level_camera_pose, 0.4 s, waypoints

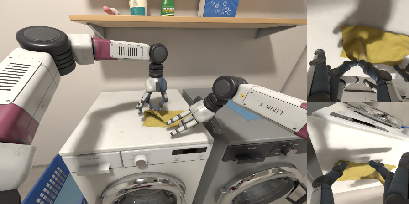R 154 337 405, -33 88 33, -88 -15 -45, 55, tips 0 -38 145, 23 102 130, 0 35 147, -23 102 130. L 13 283 463, 2 100 -8, 99 -1 12, 0, tips 0 11 143, 23 -87 142, 0 -7 144, -23 -77 145. Camera 1211, 0 48 88, 100 0 0
R538584351467588533412485455055t500500500i500500500m500500500r500500500 L503571366502600492599499512000t500500500i500500500m500500500r500500500

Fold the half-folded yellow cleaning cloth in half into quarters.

R539585351467589533412484455058t500497501i500501499r500501499 L500576362501600496600499503000t500496498i500498498m500508497r500499500
